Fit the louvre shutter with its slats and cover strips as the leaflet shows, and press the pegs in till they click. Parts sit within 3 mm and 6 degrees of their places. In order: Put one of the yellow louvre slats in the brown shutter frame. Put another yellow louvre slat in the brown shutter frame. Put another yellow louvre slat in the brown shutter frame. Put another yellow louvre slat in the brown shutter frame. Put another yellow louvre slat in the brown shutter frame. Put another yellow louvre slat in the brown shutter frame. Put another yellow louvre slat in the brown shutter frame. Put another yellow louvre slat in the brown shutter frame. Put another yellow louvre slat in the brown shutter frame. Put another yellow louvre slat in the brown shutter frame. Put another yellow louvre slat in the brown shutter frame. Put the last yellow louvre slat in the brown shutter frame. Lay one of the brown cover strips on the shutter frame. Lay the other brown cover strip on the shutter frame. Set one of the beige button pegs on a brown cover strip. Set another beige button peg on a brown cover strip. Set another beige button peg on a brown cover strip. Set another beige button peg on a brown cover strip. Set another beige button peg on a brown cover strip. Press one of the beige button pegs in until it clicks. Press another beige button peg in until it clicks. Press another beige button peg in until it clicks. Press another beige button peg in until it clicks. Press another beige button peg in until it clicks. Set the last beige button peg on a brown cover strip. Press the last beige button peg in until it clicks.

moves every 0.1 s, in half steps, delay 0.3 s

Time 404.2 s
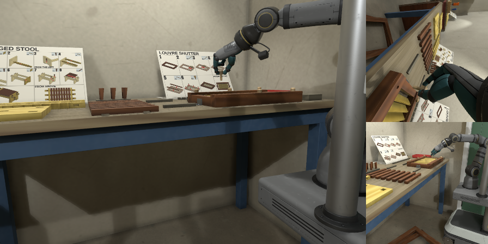C509 R533491460497570572400498498004t512526605i513551606m505537556e626466388

R506524513
R504518510
hold
hold
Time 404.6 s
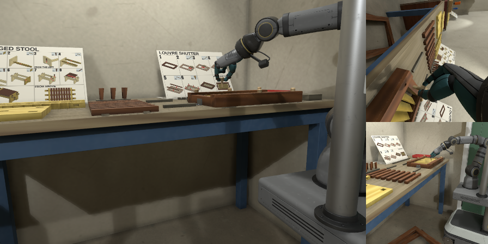C509 R534496462497570572400498498004t513526605i513551606m505537556e626466388

hold
hold
R501500502500498500500
R501500502500492500500
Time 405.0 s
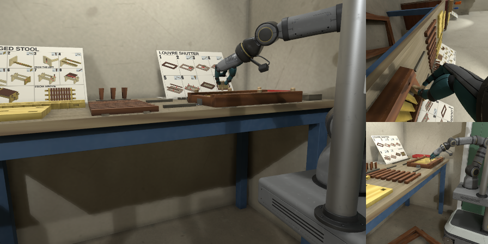C509 R535499463497570572400498498004t513526605i513551606m505537556e626466388

R501500502499484498500
R503500503499478498500
R503502503497474497500
R503502503499470498500
R503502503499470498500
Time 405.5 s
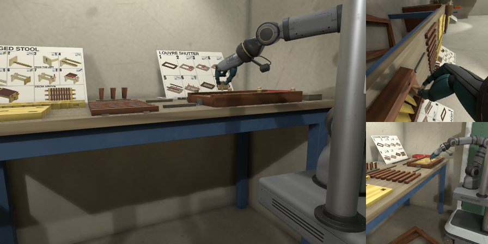C509 R535499463492570571400498491004t513526605i513551606m505537556e629466391

R503500503499468498500
R504502502499470498500
R505502503499470498500
R505506503497470500500
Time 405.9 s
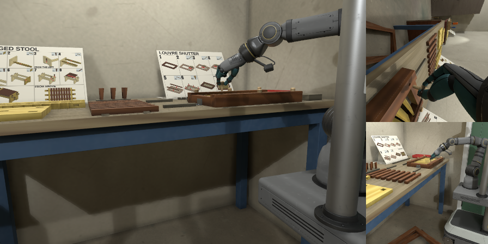C509 R535499463482570569403499476004t513527605i513551606m505537556e632467396

R504506505498472501500
R503504503500476500500
R503502503500484500500
hold
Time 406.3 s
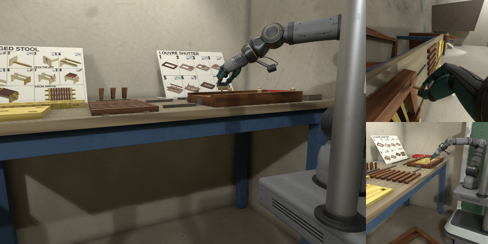C509 R535500464469571563410499457004t513527605i513551606m505537556e638470406

hold
hold
R500500500501500502500
hold
